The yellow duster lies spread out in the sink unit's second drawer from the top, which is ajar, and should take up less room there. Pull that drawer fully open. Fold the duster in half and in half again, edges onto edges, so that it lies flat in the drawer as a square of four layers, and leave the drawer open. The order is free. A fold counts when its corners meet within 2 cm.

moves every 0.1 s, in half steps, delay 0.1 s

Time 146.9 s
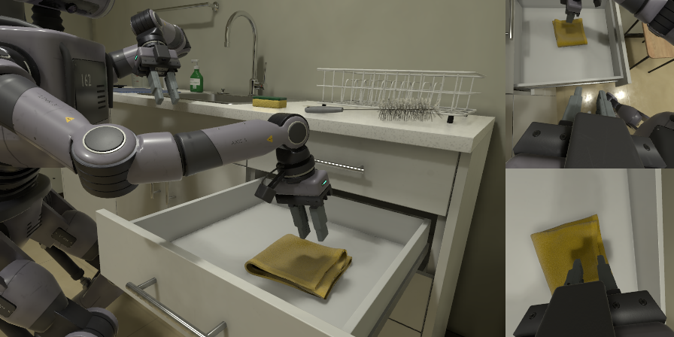C515 R534576397528595513578485439028e452531366 L452518451534582453419500441028e436477549

R499492502
hold
hold
hold
R506520495503498503500
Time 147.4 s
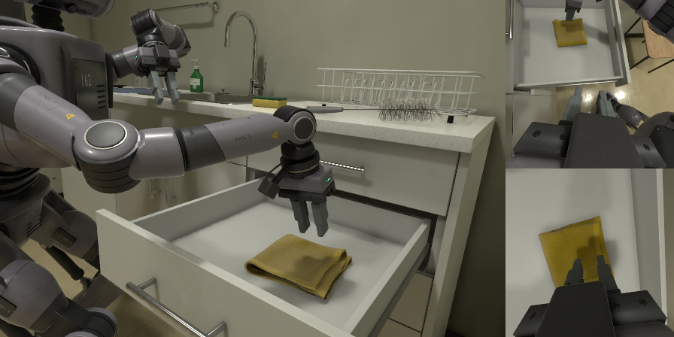C515 R534575397527595514578487439028e452531366 L452518451534582453419500441028e436477549

R514546489510494509500
R518562489515494513500
R517560491514494510500
R512552493508496507500
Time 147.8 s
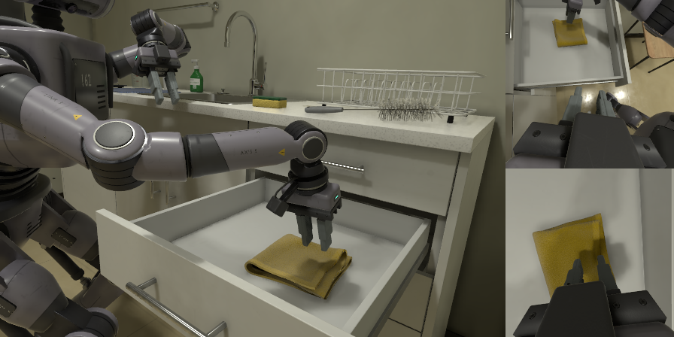C515 R537586395519595523581498441028e455530374 L452518451534582453419500441028e436477549

R506542495
R501528498
R501516498
R500508500
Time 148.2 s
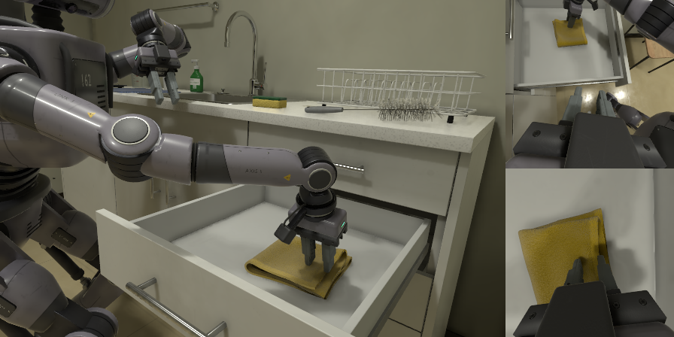C515 R537593395518595525581500442028e456530378 L452518451534582453419500441028e436477549

R500506500
R500506500
R500506500
R500506500
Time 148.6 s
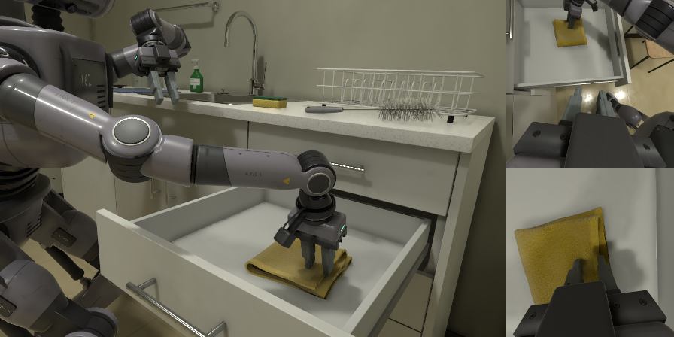C515 R537594395518595524581499442028e456530378 L452518451534582453419500441028e436477549

R500506500
hold
R500504500
hold
hold
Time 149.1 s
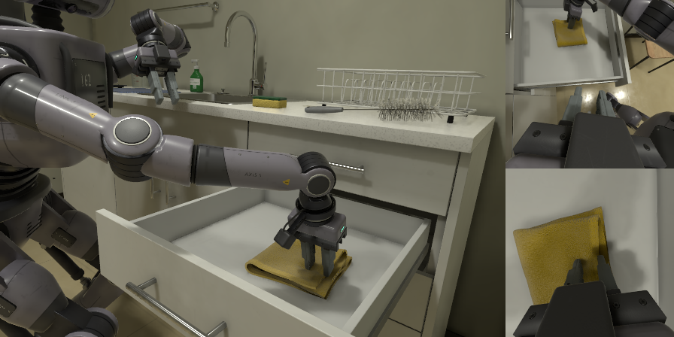C515 R537594395518595524581499442028e457530379 L452518451534582453419500441028e436477549

R500506500
hold
R500506500
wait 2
R500506500500500500490
R500506500500500500490
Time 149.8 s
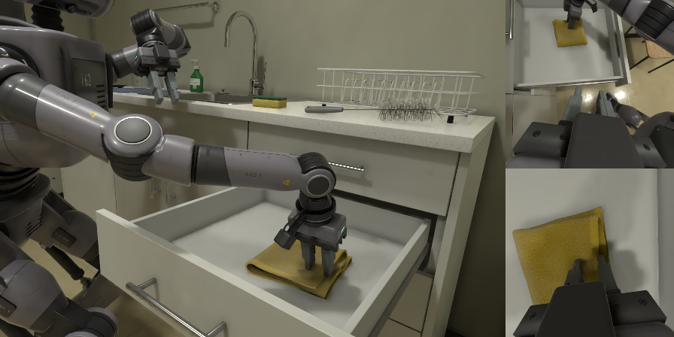C515 R537594395518595524581499442028e457530379 L452518451534582453419500441028e436477549

R498506499500500500490
R498506499500500500490
R499506498500500500491
R501506498500500500491
